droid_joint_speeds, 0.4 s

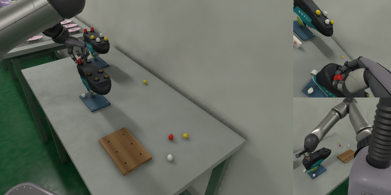R joints 135 50 39 132 66 75 -66, 441 -178 188, -1 1 -100, 82 -57 -1, 10, tips 13 28 104, 20 50 105, 5 51 105, -8 34 52. Torso joints 778. Base. Camera -194 -743 619, 73 31 -61, 40 -92 2

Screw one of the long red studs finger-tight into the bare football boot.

[-0.36, -0.58, 0.23, -0.87, 1.22, 0.69, 1.51, 1.00, -0.001, 0.011, -0.004, -0.003, -0.006, -0.003, -0.001, -0.006, -0.001, 0.000, 0.000, -0.007, 0.000, 0.000, 0.000, 0.000]
